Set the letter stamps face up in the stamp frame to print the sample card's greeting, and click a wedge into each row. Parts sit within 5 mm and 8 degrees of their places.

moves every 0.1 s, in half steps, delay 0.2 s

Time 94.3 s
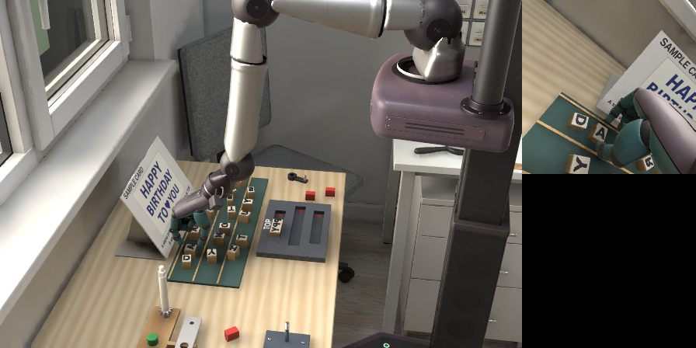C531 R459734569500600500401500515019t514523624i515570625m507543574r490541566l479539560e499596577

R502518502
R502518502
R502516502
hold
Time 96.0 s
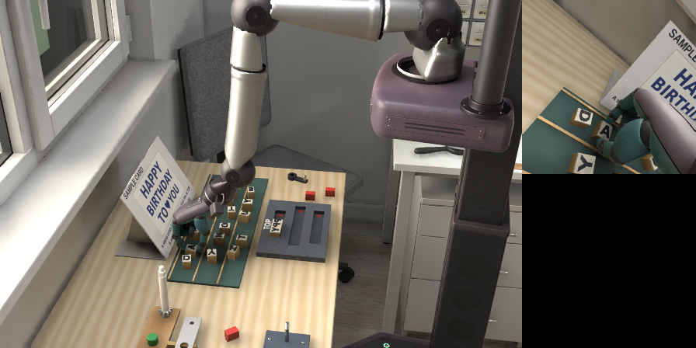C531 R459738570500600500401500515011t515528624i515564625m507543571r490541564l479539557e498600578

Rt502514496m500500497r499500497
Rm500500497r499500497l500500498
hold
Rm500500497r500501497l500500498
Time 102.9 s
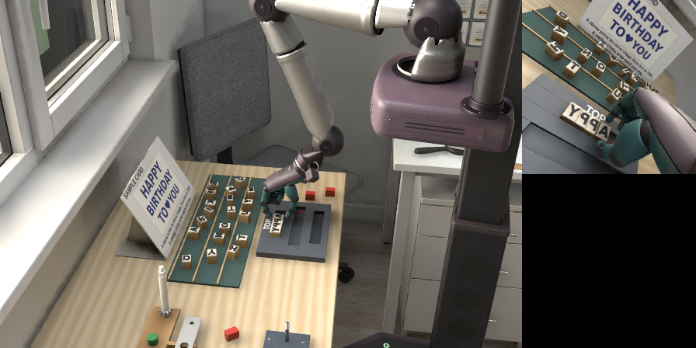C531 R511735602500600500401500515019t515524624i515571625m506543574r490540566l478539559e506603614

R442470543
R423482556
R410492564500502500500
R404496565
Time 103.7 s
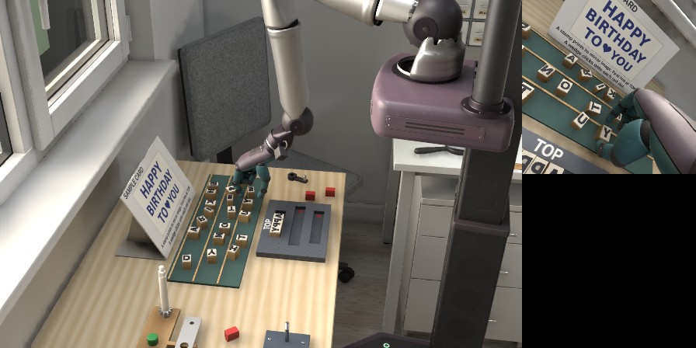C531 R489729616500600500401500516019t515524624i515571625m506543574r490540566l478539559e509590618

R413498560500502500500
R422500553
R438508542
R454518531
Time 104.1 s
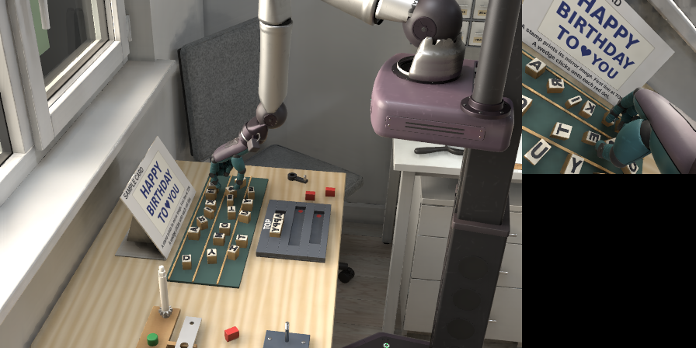C531 R475729626501600500401501516019t515524624i515571625m506543574r490540566l478539559e511590621

R473524518
R486526508
hold
hold
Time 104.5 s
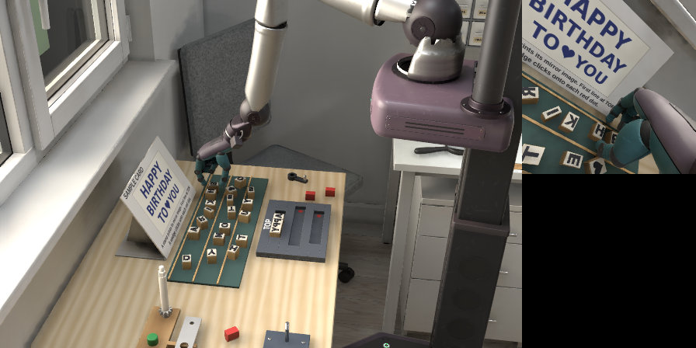C531 R467732631501600500401501517019t515524624i515571625m506543574r490540566l478539559e512595623

hold
hold
R502500500
hold
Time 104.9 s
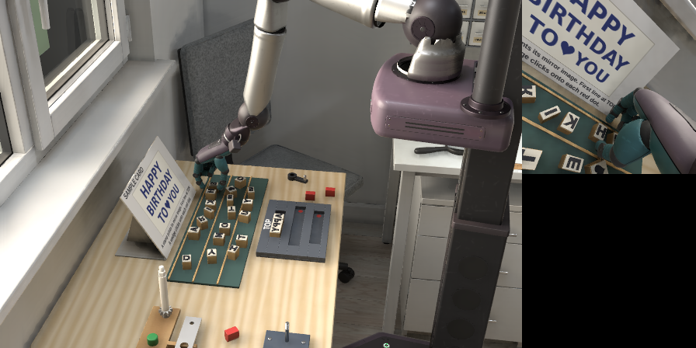C531 R467734631500600500401500517019t515524624i515571625m506543574r490540566l478539559e511596623

hold
R502504500
R500510500
R500514498
R500516500
R498516500
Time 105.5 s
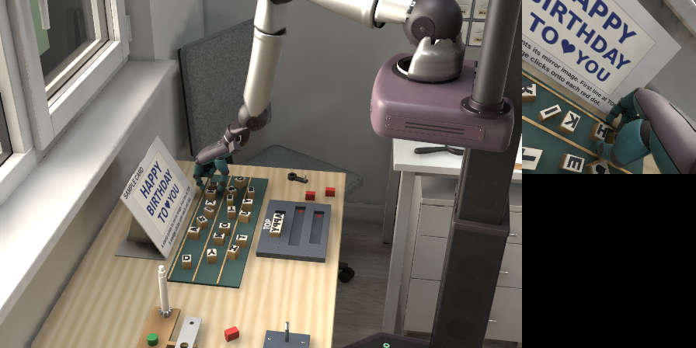C531 R467735631501600500401501517019t515524624i515571625m506543574r490540566l478539559e511598623

R498514500
R500510498
hold
hold
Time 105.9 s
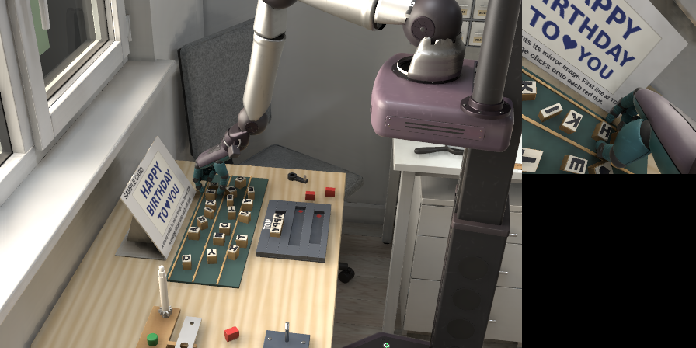C531 R466738631501600500401501517019t515524624i515571625m506543574r490540566l478539559e511600623

Rt500504500i500496500
hold
Ri500496500
Rt500503500i500495500
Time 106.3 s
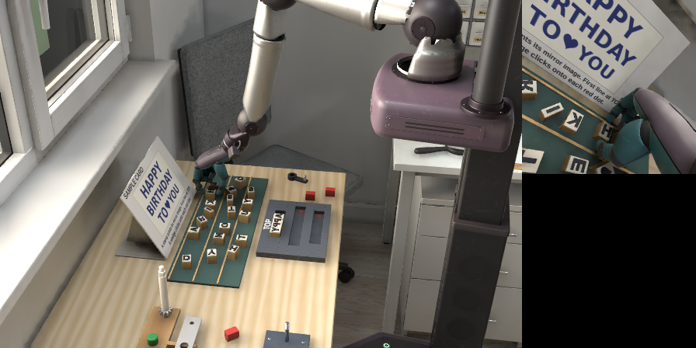C531 R466738631500600500401500517015t515526624i515569625m506543574r490540566l478539559e511600623

hold
Rt500500501i500498500
Rt500503499i500496498r500500499
Rt501509497i501491497m500500497r500500497l501500498
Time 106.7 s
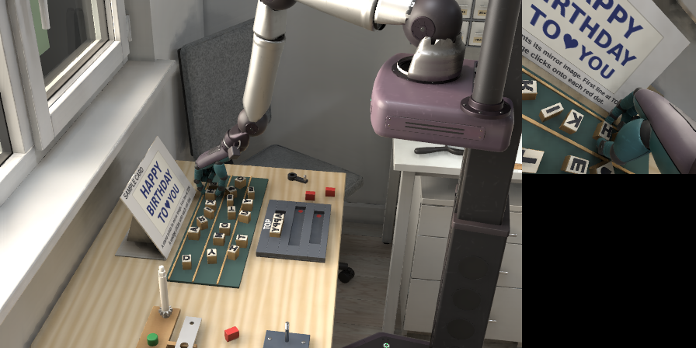C531 R466738631500600500401500517013t515527624i515566626m506543574r490540566l478539559e511600623

Rt501514496i502487496
Rm500500497r500500497l501501497
Rm500500497r500500497l501500497
Rm500500497
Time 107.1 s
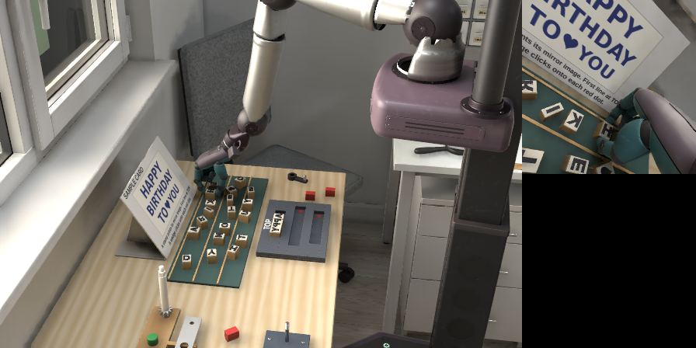C531 R466738631500600500401500517011t515529624i516565625m506544571r491540563l479539557e511600623

Rm500500497r500500497l500500498
Rm500500497r500500497l500500498
hold
R500498500m500500497r499501497l500501498
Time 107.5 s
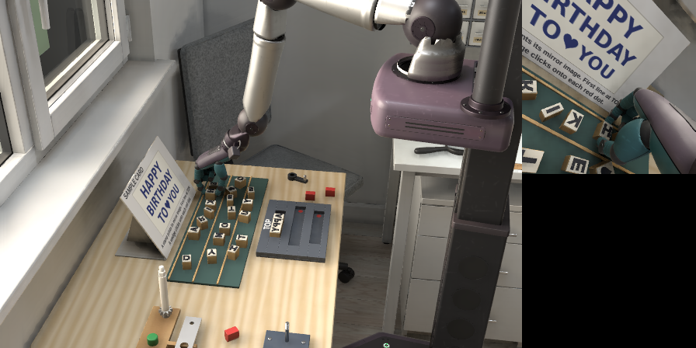C531 R466738631500600500401500517011t515529624i516565625m506544568r491540560l479539554e511600623

R500490500
R502482500m500500497l500501498
R502468500
R504456501m500501498r500501499l500501499
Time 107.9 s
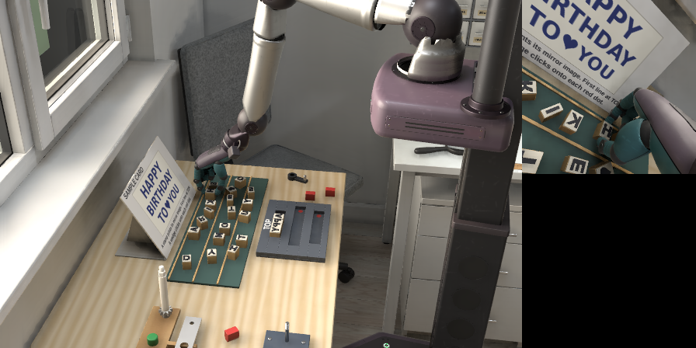C531 R466737631500600500401500517011t515529624i516565625m506544564r490540557l479541552e511599623

R511446498
R520440491
R542452479r500502499
R567468467
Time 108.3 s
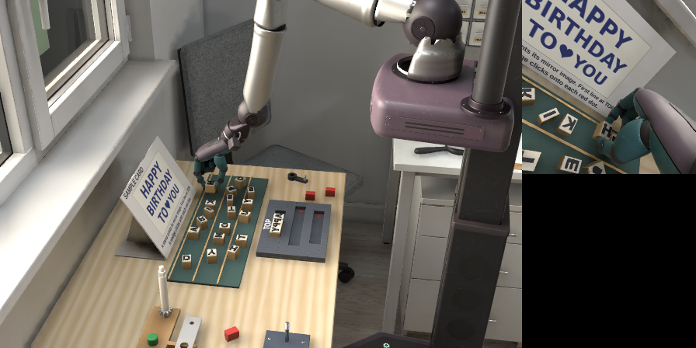C531 R467730631500600500401500517011t515529624i516565625m506545563r490541556l478541551e512592623

R587484456
R598492450500498500500
R604496449
R606500449500498500500
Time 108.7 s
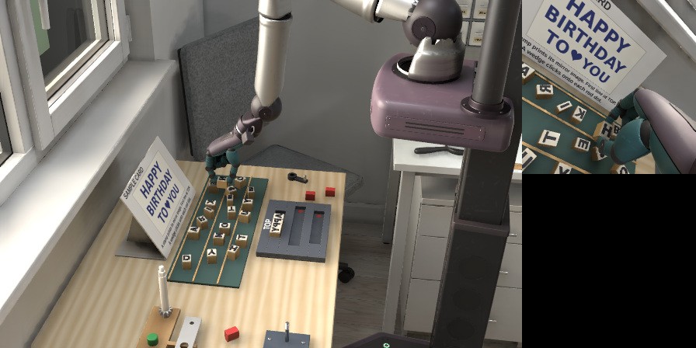C531 R479726625500600500401500517011t515529624i516565625m506545563r490543556l478541551e511587620

R606500449
R606500449500498500500
R602498449
R598502450
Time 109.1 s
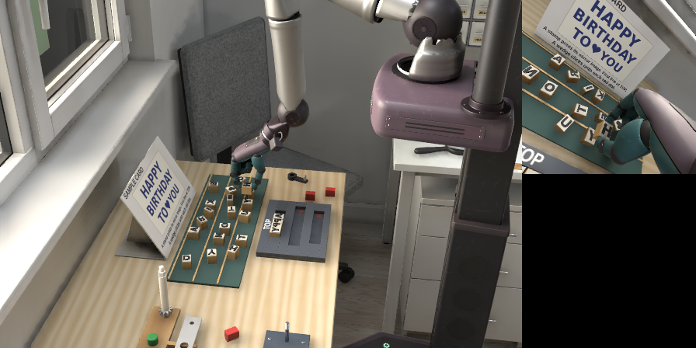C531 R495726617500600500401500516011t515529624i516565625m506545563r490543556l478541551e511588619

R585512456
R571524464
R549538476
R529544487
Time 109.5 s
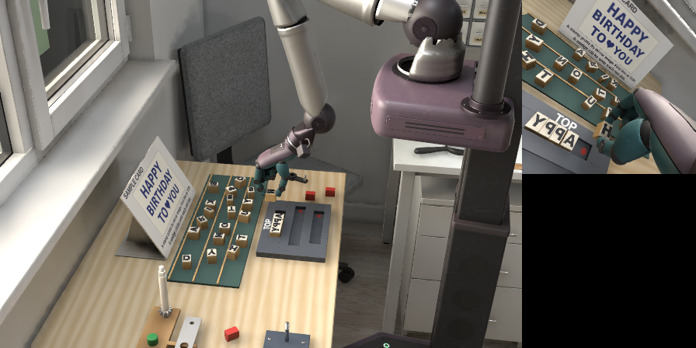C531 R509727610500600500401500515011t515529624i516565625m506545563r490543556l478541551e510593619

R513542496
R504534499
hold
R502510498
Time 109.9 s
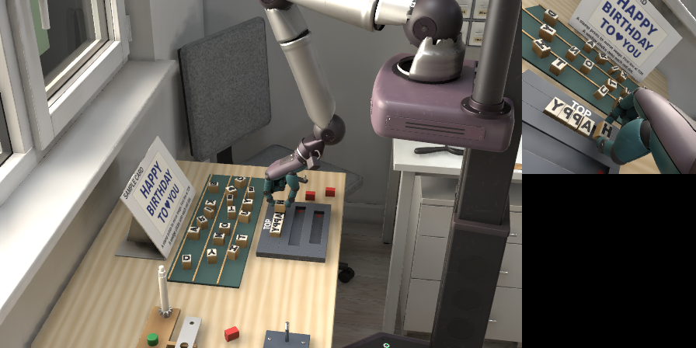C531 R512734609500600500401500515011t515529624i516565625m506545563r490543556l478541551e509601620

hold
hold
hold
R500502500t502513497
R500504500
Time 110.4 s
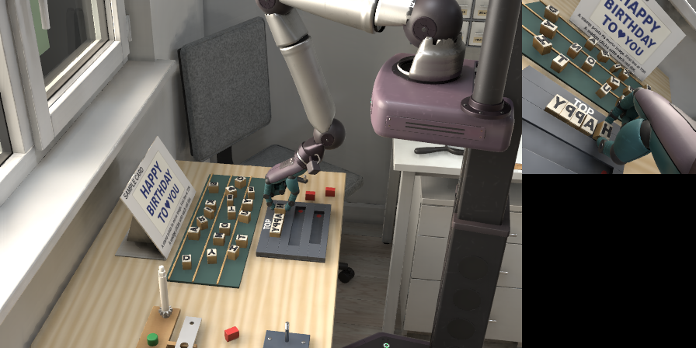C531 R512735608500600500401500515011t515529624i516565625m506545563r490543556l478541551e509603620

R500506500
hold
R502504500
R502504498
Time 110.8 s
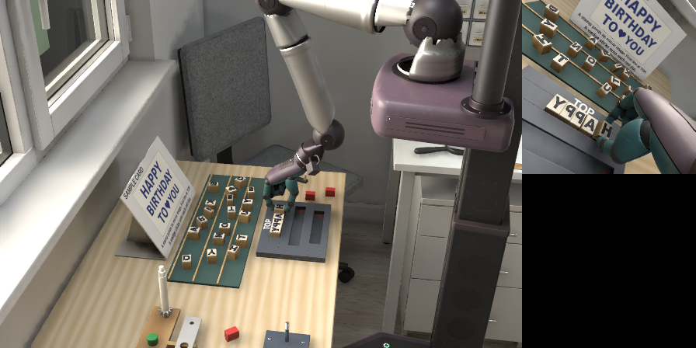C531 R512736608500600500401500515011t516529624i516565625m506545563r490543556l478541551e509604620

R503506496
R501508494
R499510492
R497510491
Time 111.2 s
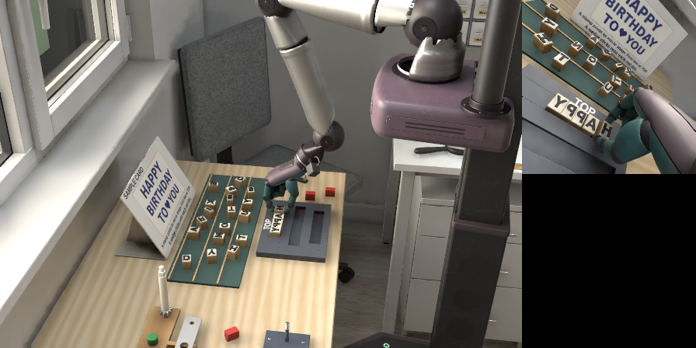C531 R512737608500600500401500515011t516529624i516565625m506545563r490543556l478541551e509605620

R499508492
R499506494
hold
hold
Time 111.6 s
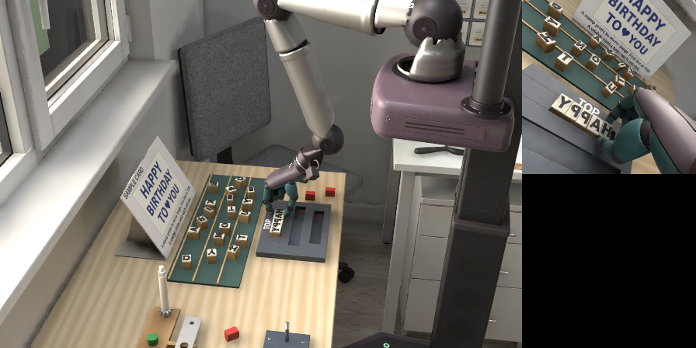C531 R512739607500600500401500515011t516529624i516565625m506545563r490543556l478541551e509606619

hold
Rt501507499i501494499
Rt501500500i501500500
Rt500498500i500502500
Rt500497500i500504500
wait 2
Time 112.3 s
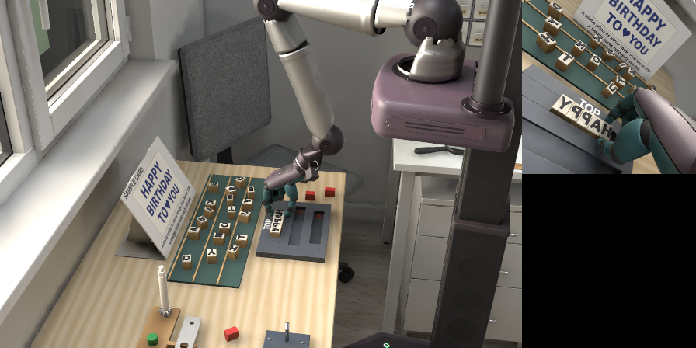C531 R511739607500600500401500515014t515526624i516566625m506545563r490543556l478541551e508606619

hold
hold
Rt501498500
Ri500501500
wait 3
R502492498i500502500
R502482498i499502500
R502466498t499499500i499500500m500499502r500499502l500499501
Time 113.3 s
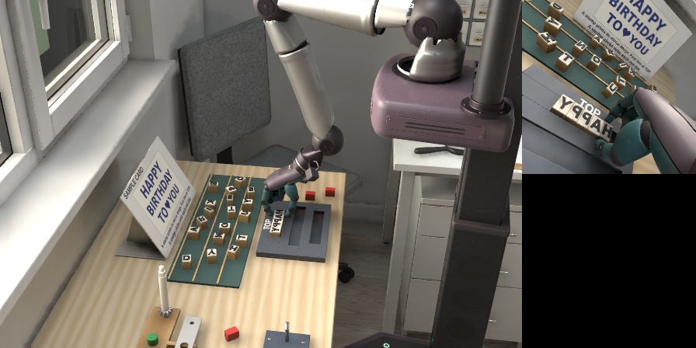C531 R511739607500600500401500515018t516524624i516569625m506545563r490543556l478541551e508606619

R498454498m500499506r500498504
R490452488500496500500i500500501m500499508r500499503l501498505
R480456476500488500500m500499507r500499506l501499504
R471470469500476500500m500500502r500499505
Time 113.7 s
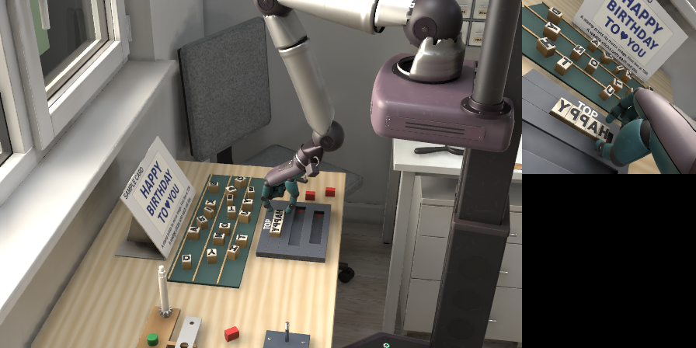C531 R511733606500600500401500515018t515523624i515570625m506543568r490541559l478540553e508600618

R467482466500464500500m500500502r500500504l500500502
R467492466500456500500m500500502r500500502l500500502
R467496468500452500500r500500502
R467498468500450500500m500500502l500500502
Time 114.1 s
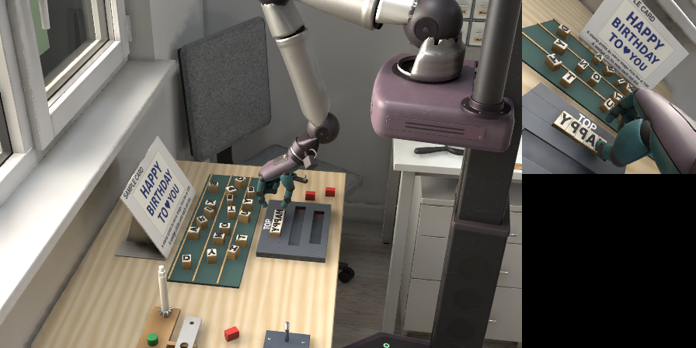C531 R507729601500600500400500502018t515523624i515571626m506543571r490541564l479540557e507595614

R467498468500450500500m500501502r500500502
R467498466500450502500
R469498466500450500500l501500501
R467498466498450500500
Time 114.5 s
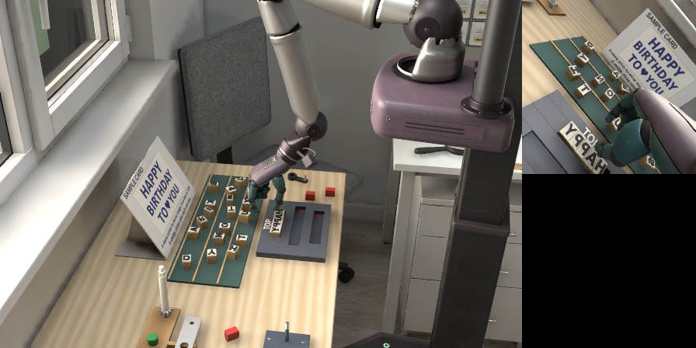C531 R501729596500600501403500475019t515523624i515570626m506543574r490541566l478539559e506592611

R467498466498450500500
R467498466498450500500
R468498464500450502500
R468500464500450500500
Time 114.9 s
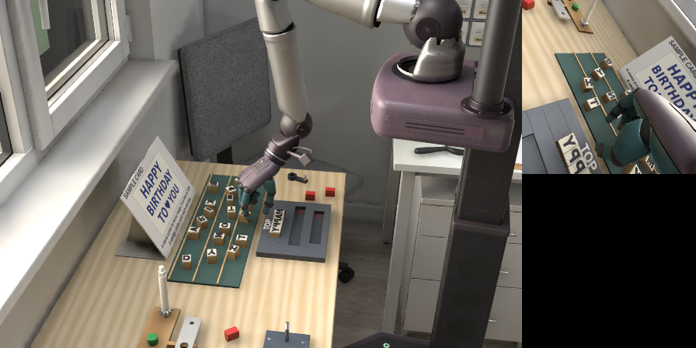C531 R496729591500600500413500450019t515523624i515570626m506544574r490541566l479539559e505590608

R468500464500450500500
R467500468500450500500
R467498468500450500500
R467498470500450500500
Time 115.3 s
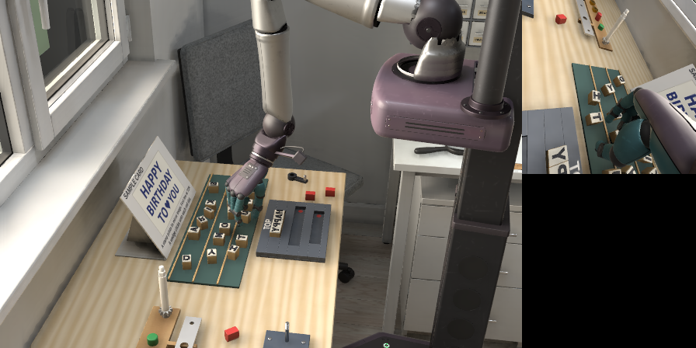C531 R490729584500600500433500426019t515523624i515570626m506544574r490541566l479539559e504590605

R467496468500450500500
R467498468500450500500
R469498466500450500500
R470498464500450500500
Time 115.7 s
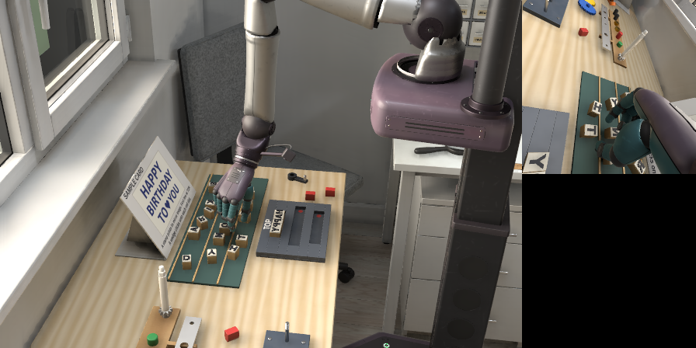C531 R485729580500600500452500412019t515523624i515570626m506544574r490541566l479539559e502590599

R470496464500450500500
R470496464500450500500
R469498466500450500500
R468500464500452500500
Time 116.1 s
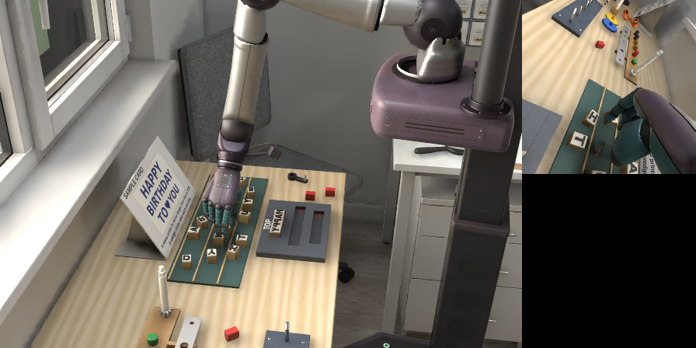C531 R480729574500600500478500403019t515523624i515570626m506544574r490541566l479539559e500592589

R466502462500458500500
R466510462500470500500
R471520469
R481528479
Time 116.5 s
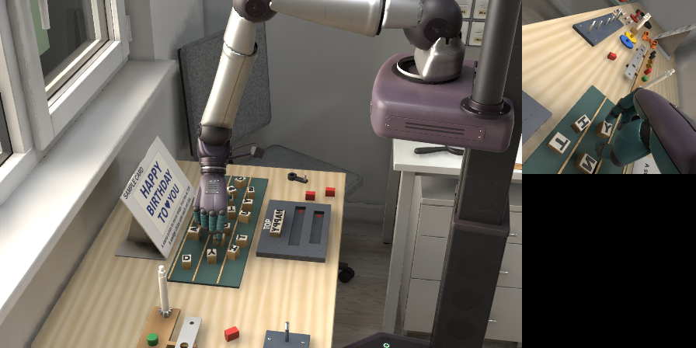C531 R474729568500600500502500400019t515523624i515570626m506544574r490541566l479539559e499596580

R490526490
R499518496
hold
R502504500
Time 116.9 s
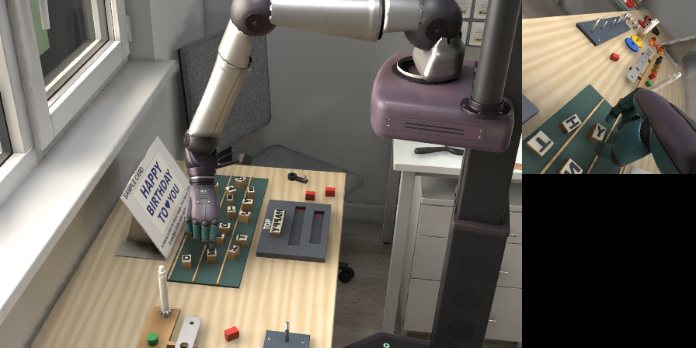C531 R471733565500600500507500400019t515523624i515570626m506544574r490541566l479539559e498601578

hold
hold
hold
R504502501
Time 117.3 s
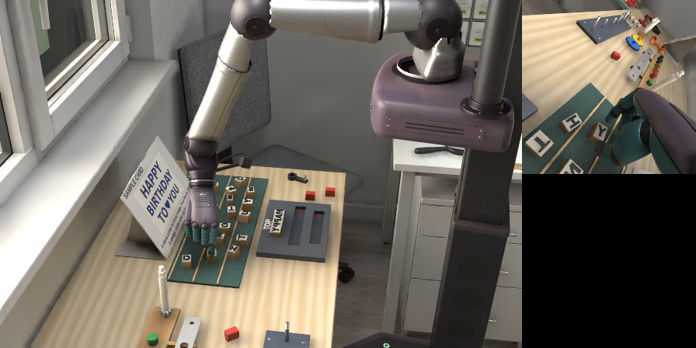C531 R471734565500600500507500400019t515523624i515570626m506544574r490541566l479539559e498602578

R504508501
R504514501
R502518500
R502518500
R502516500
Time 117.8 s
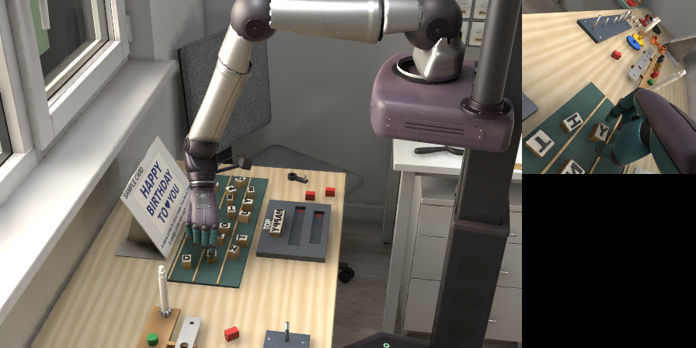C531 R471735565500600500507500400019t515523624i515570626m506544574r490541566l479539559e498604578

hold
R502504500
hold
Rt500504500i500493499
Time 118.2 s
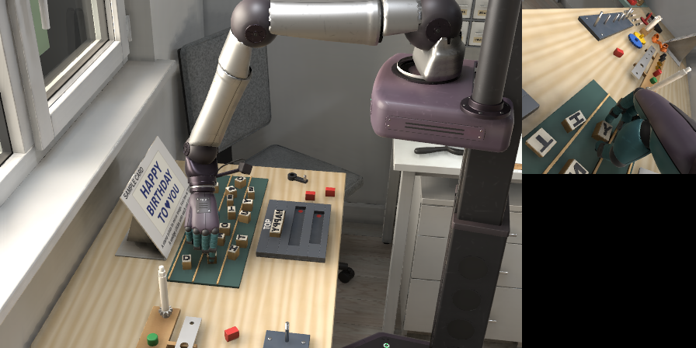C531 R471738565500600500507500400019t515523624i515570626m506544574r490541566l479539559e498606578

hold
Rt500504500i500494500
Rt500504500i500496500
Rt500504499i500496499r500500499
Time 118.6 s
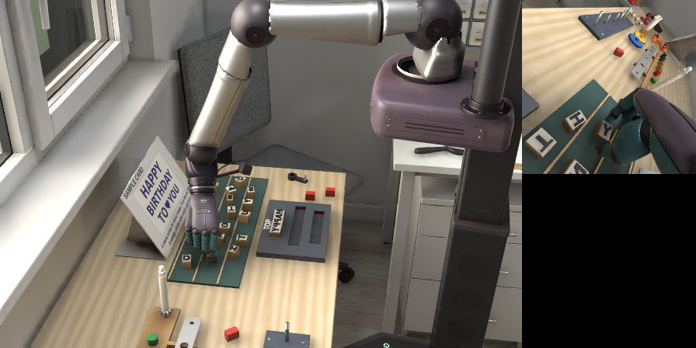C531 R471738565500600500507500400014t515526624i515565625m506544574r490541566l479539559e498606578

Rt500509498i501491497m500500497r500500497l500500498
Rt501513496i502487495
Rm500500497r500500497l500500497
Rt501515496i502487496m500500497r500500497
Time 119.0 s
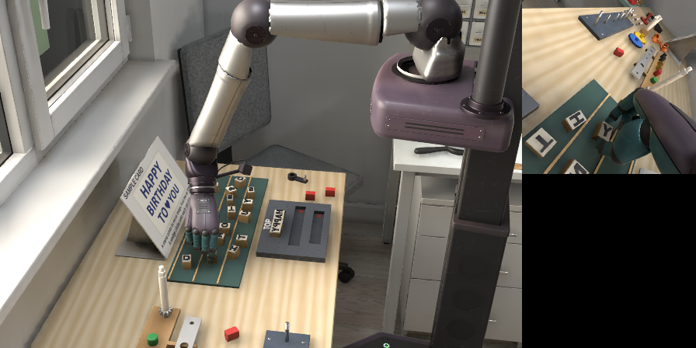C531 R471738565500600500507500400012t515527624i515564625m506544572r490541564l479539558e498606578

Rm500500497l501500498
Rm500500497r500500497l501501498
Rm500500497r500500497l501501498
hold
Rt501513496m500500497r499500497l500500498
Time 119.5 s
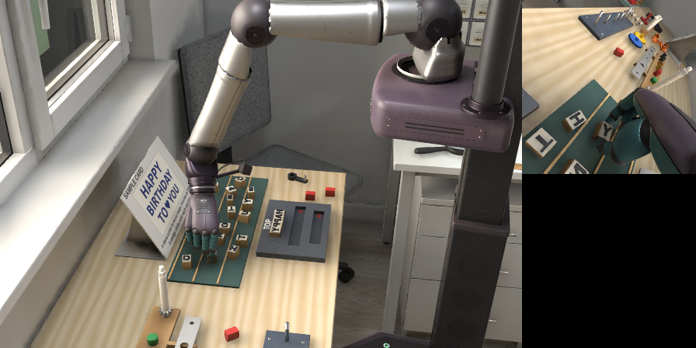C531 R471738565500600500507500400011t515528624i515564625m507544568r491541561l479540555e498606578

R502490500
R502480500m500500497r500501498l500500498
R502464500
R504452501
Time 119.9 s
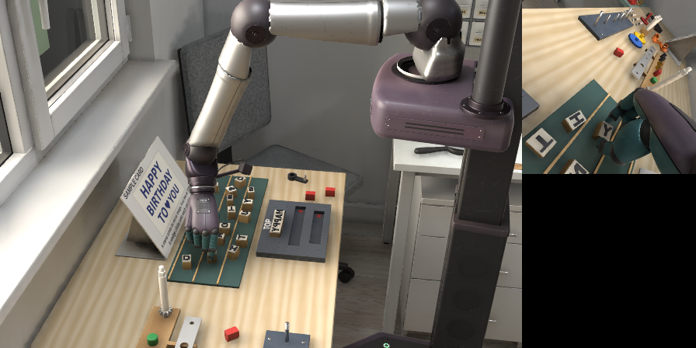C531 R471737564500600500507500400011t515528624i515564625m507544565r490541558l479540553e498605578

R515444507t501513497m500501499r499501499l500501499
R527442511500504500500
R536454514500516500500
R540472515498530500500r500501499
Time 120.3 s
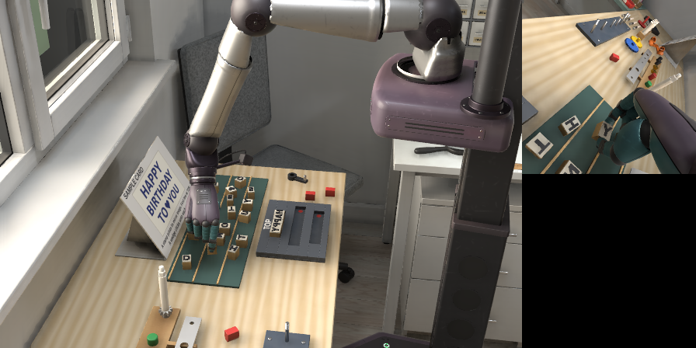C531 R473729565500600500507500400012t515528624i515564625m507545563r490542557l479541551e499597578

R542488513498542500500e508464548
R542494513500548500500e509472556
R543496511500550500500
R543496511500550500500
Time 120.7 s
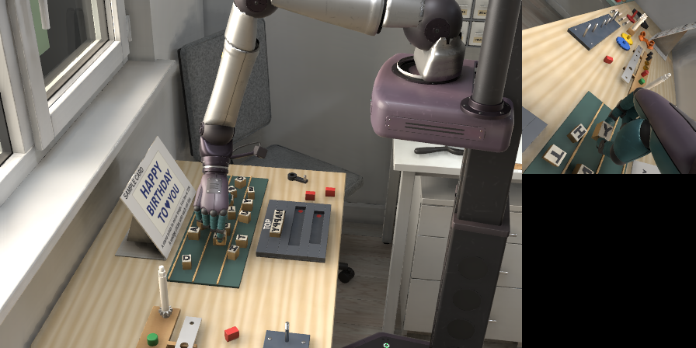C531 R478726567500600500488500401012t515528624i515564625m507545563r490543556l478541551e500590584

R543498511500550500500
R543498511500550500500
R545498512500550500500
R544500514500550498500
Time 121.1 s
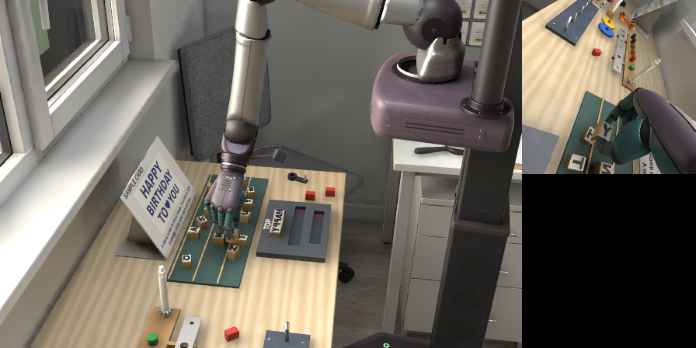C531 R484726569500600500461500408012t515528624i515564625m507545563r490543556l478541551e501587593

R542500513500550498500
R542500513500550500500
R542500515500550500500
R542498515500550500500
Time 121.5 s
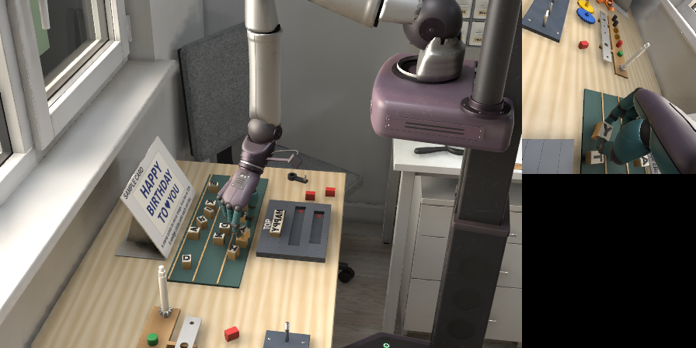C531 R491726570500600500438500422012t515528624i515564625m507545563r490543556l478541551e503587598

R540498517502550500500
R540498515502550500500
R540500513502550500500
R540500513502550500500
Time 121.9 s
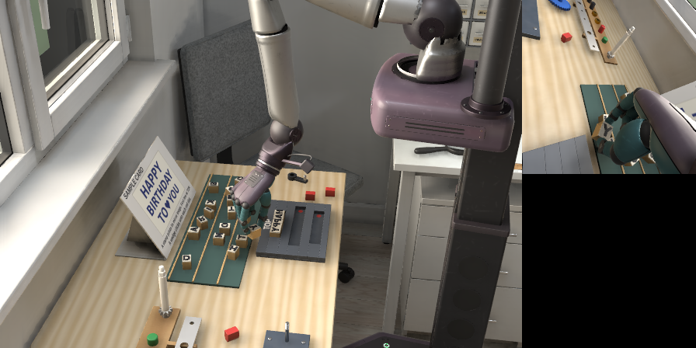C531 R497726573500600499419500441012t515528624i515564625m507545563r490543556l478541551e502588598

R540498513500550500500
R542498513500550500500
R542500513500550500500
R543500511502550500500
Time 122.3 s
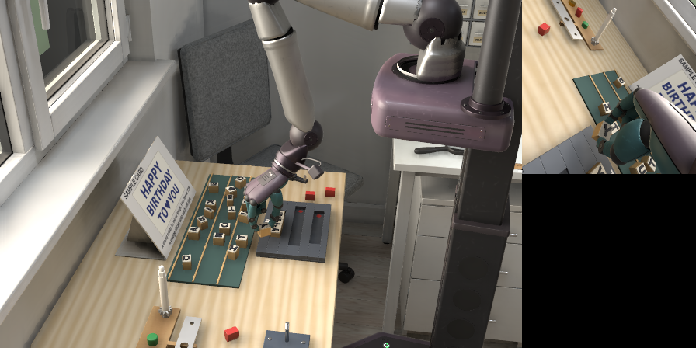C531 R503726574500600499406500465012t515528624i515564625m507545563r490543556l478541551e502591598

R541500511502550500500
R541498511502550500500
R542498513500550500500
R544500514500546500500
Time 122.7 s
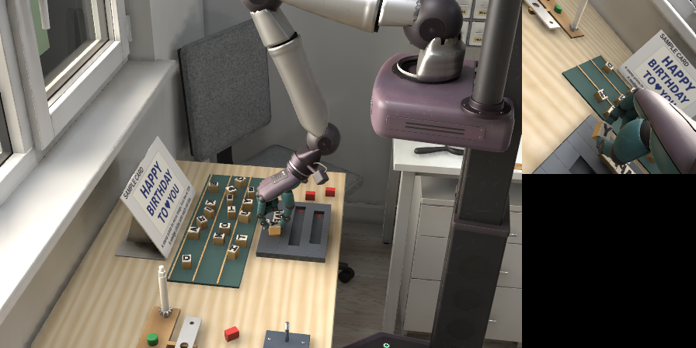C531 R509726576500600500400500492012t515528624i515564625m507545563r490543556l478541551e501596598

R552508517500536500500
R560520518
R548534514
R531544511
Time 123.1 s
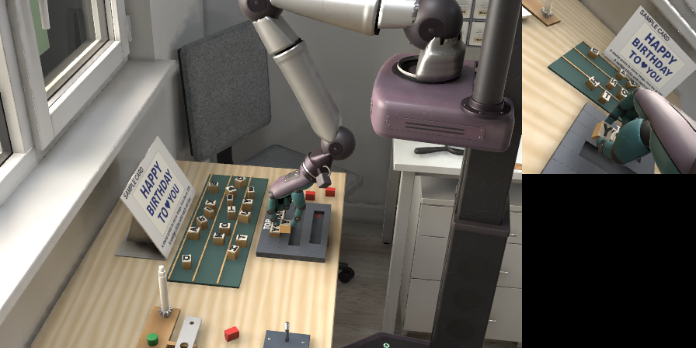C531 R516727579500600500401500513012t515528624i515564625m507545563r490543556l478541551e501603601

R513544506
R506538503
R504524501
hold
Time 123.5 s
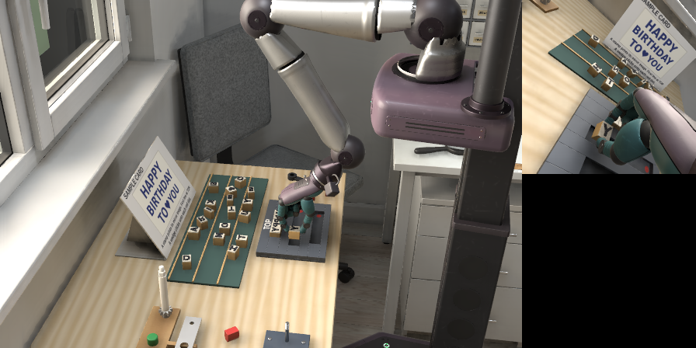C531 R520734580500600500401500515012t515528624i515564625m507545563r490543556l478541551e502611601

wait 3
R502500500
R500502502500502500500
R500506502
R502506502
